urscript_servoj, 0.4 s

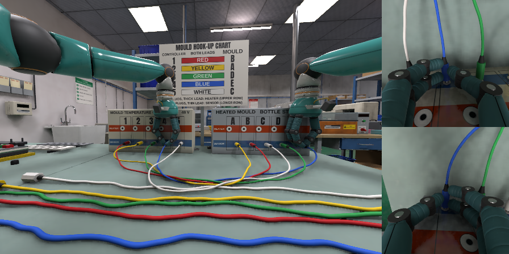R joints 107 70 -66 72 92 -93 -69, 624 -338 51, 4 0 -100, -10 100 0, 5, tips 0 -11 145, 12 12 146, -12 11 146. L joints 116 47 -72 69 91 -92 -51, 633 124 50, 5 0 -100, 15 99 0, 4, tips 0 11 145, 12 -11 146, -12 -10 147. Torso joints 354. Base. Camera 180 6 124, 100 6 -5, 6 -100 0
servoj([1.8609, 1.2293, -1.1532, 1.2560, 1.6024, -1.6276, -1.2076]) # right
rq_move(245) # right
set_thumb([0.000, -0.011, 0.145]) # right
set_index([0.012, 0.012, 0.146]) # right
set_middle([-0.012, 0.011, 0.146]) # right
servoj([2.0318, 0.8275, -1.2612, 1.2098, 1.5918, -1.6116, -0.8863]) # left
rq_move(246) # left
set_thumb([0.000, 0.011, 0.145]) # left
set_index([0.012, -0.011, 0.146]) # left
set_middle([-0.012, -0.010, 0.147]) # left
set_torso([0.354])
set_base([0.000, 0.000, 0.0000])

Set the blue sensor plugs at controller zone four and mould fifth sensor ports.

servoj([1.8655, 1.2110, -1.1554, 1.2234, 1.5950, -1.6240, -1.2215]) # right
rq_move(255) # right
set_thumb([0.000, -0.002, 0.141]) # right
set_index([0.012, 0.004, 0.143]) # right
set_middle([-0.012, 0.002, 0.142]) # right
servoj([2.0326, 0.8098, -1.2639, 1.1658, 1.5826, -1.6029, -0.9103]) # left
rq_move(255) # left
set_thumb([0.000, 0.000, 0.140]) # left
set_index([0.012, -0.002, 0.142]) # left
set_middle([-0.012, -0.002, 0.143]) # left
